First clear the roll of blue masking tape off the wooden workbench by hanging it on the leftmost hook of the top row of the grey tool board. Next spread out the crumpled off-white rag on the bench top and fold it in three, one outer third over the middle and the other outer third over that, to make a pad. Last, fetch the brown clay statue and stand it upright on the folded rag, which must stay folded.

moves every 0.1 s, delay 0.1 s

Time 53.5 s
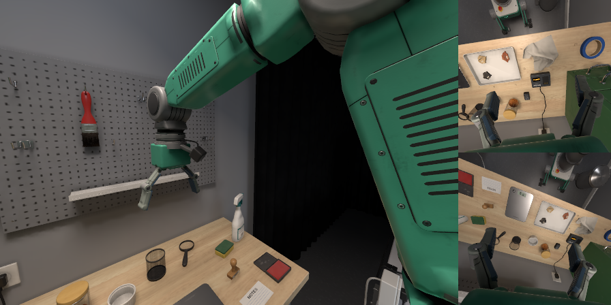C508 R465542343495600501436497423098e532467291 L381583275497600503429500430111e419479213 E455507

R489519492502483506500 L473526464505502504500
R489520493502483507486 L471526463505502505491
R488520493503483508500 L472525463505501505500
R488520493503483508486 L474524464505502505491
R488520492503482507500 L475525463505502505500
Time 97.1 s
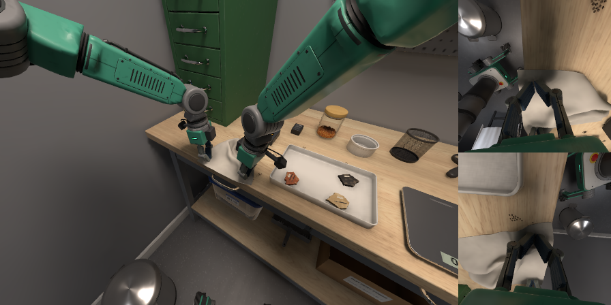C542 R513602338489599510433500426004e547485283 L479604358514599495535500594004e416504316 E508542

L501499499
hold
hold
hold
hold
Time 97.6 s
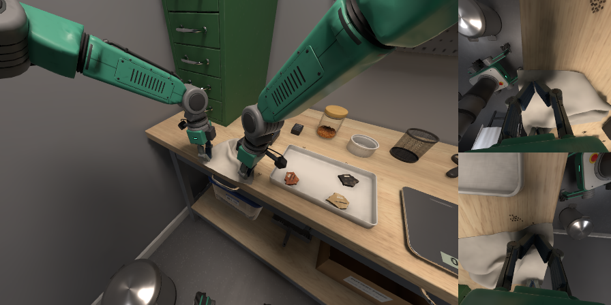C542 R513602338489599510433499426004e547485283 L479604358514599495535500594004e416504316 E508542

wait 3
Re510504507
Re519506511
R501499499e524508512
Re525510512
Re525511513
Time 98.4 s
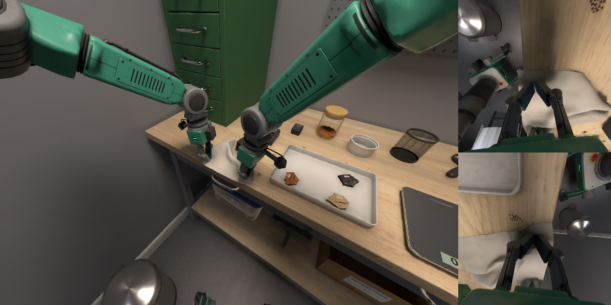C542 R513602337489599510433500426004e553486286 L479604358514599495535500594003e416504316 E508542

Re526512513
R501499499e526515513
Re527517513
Re527518512
hold
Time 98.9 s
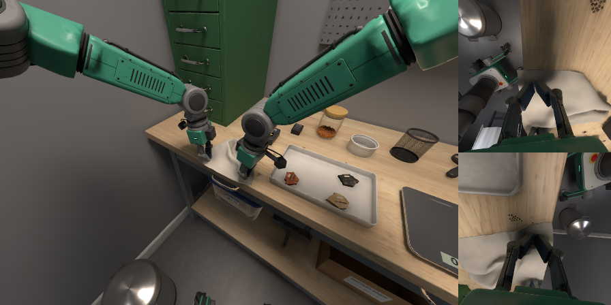C542 R513602337489599510433500426004e569493292 L479604358514599495535500594004e416504316 E508542

hold
hold
hold
hold
hold
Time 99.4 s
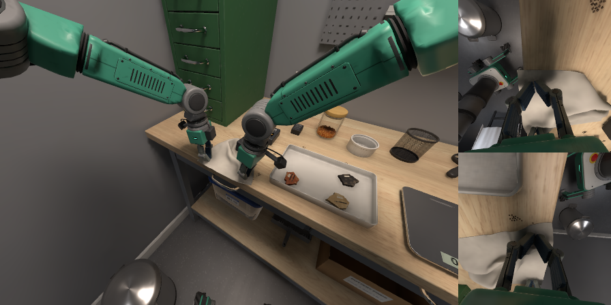C542 R513602337489599510433500426004e570494293 L479604358514599495535500594003e415504316 E508542

hold
R501499499500500500497 L501499499500500500495
R501500499
R501501499
R500501499500500500508 L501500499
R500501498500501500500
R499501496500504500500 L500499498
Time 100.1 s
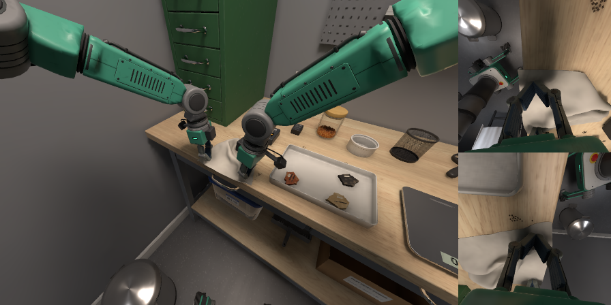C542 R513602338489599510433500426000e570494293 L479604358514599495535500594000e416504316 E508542

R498500494500507500500 L499500497
R497500493500508500500 L498500496
R498500493500508500500 L498499496
R498500494500508500500 L498500497
R498500494500507501500 L499500498
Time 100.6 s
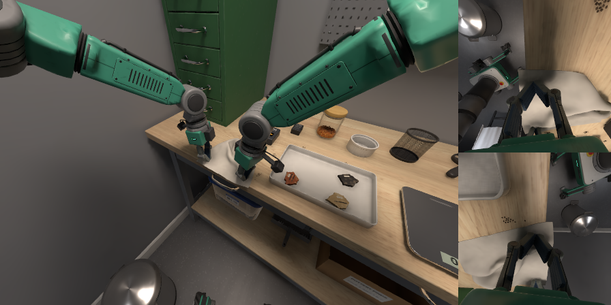C542 R511602335490599511424500435002e565491291 L478604357514599495535500594000e415504316 E508542

hold
hold
hold
hold
hold
R500491496500500500507 L499491496500500500514
